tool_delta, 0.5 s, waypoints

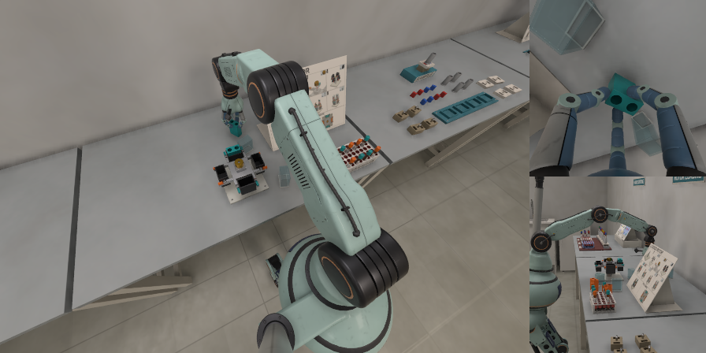R -134 591 622, 0 100 0, -82 0 57, 30, tips 0 -21 147, 21 12 147, -21 11 147. Base. Camera 665, 0 87 50, 100 0 0

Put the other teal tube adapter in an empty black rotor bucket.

R505494474499500496482t500514492i481490488m519490488 B500500500
